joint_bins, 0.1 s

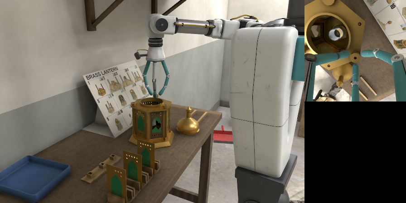R joints 95 62 -87 113 93 -95 109, 545 -317 182, 0 0 -100, 54 -84 0, 29, tips 0 -21 199, 19 11 200, -18 11 199. Torso joints 345. Base. Camera -82 499 511, 59 -74 -33, -79 -62 -1

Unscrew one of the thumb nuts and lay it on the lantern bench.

122 128 129 128 125 130 173 43 128 128 128 128 128 128 128 128 128 134 128 128 128
